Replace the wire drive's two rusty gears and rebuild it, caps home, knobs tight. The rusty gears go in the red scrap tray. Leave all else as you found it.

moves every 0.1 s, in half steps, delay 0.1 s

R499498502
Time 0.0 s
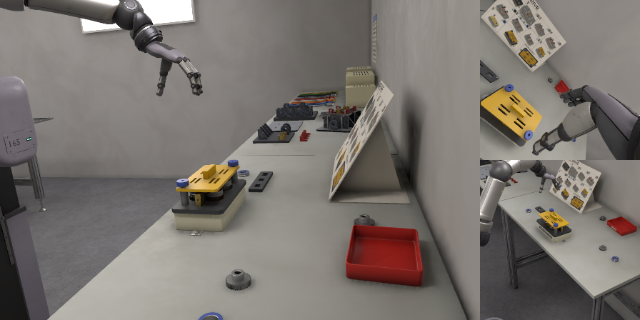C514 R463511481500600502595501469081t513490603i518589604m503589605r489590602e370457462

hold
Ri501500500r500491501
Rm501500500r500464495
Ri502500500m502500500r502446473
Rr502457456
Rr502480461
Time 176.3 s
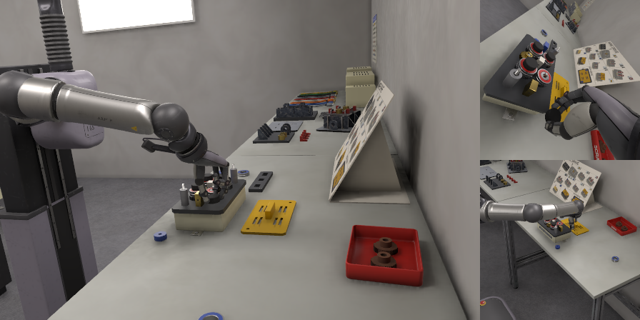C514 R479563457499600500567500574021t512521604i521554606m505555605r492534550e392503441

R494484612t502513497i498492498r500501498
R497506583
R498520549t502511497i498493498m500496499r500501499e508502503
R499520523t502509498i499494498m501497499r500501499e507510500
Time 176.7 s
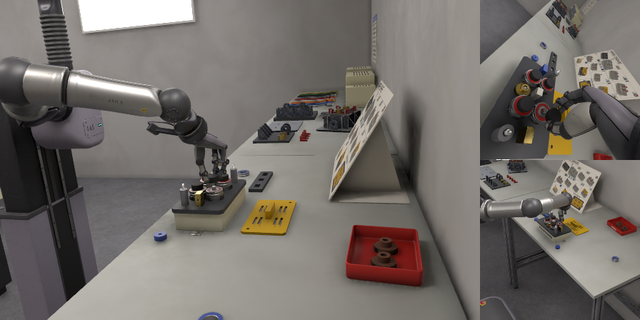C514 R478560472499600500567501575021t512521604i520554606m505555605r492535548e393500442

Re501510498
hold
Rt501510498
hold
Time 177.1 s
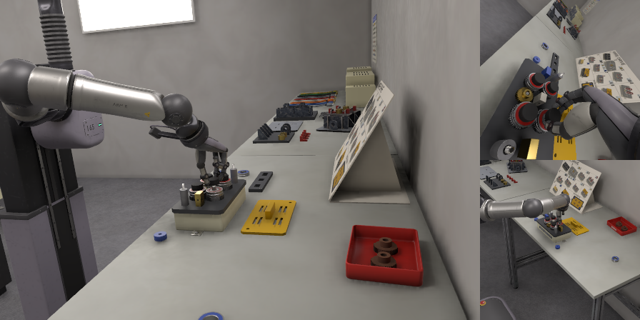C514 R478563475499600501567500575022t513521604i521554606m506556605r492536547e394501442

hold
R497500501
R498500499
R498504499
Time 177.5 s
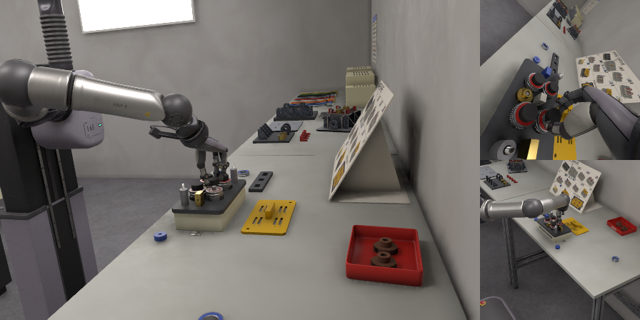C514 R478563475499600501566500575022t512521604i520554606m506556605r492536547e394501442

R498508499
R499510502
R499512502
R499510502
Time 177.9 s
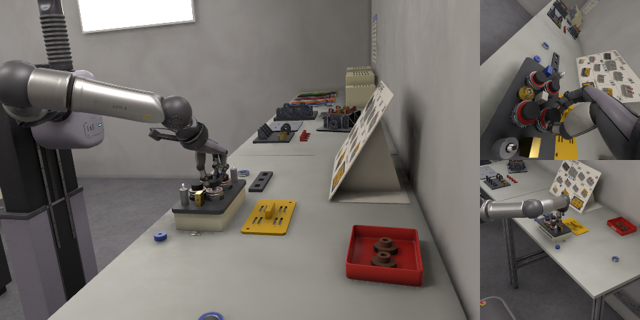C514 R478564475499600501566500575022t512521604i520554606m506556605r492536547e394501442

hold
hold
hold
hold
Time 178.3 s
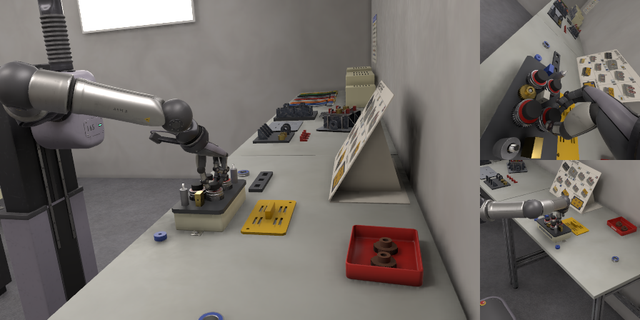C514 R478566475499600501566500575022t512521604i521554606m506556605r492536547e394502442

R499500502t501505499i499497499m500498499
Rt500499500i500499500m500499500
R499498502t500498500i500501500m500501500
R499492502t500497500i500503500m500503500
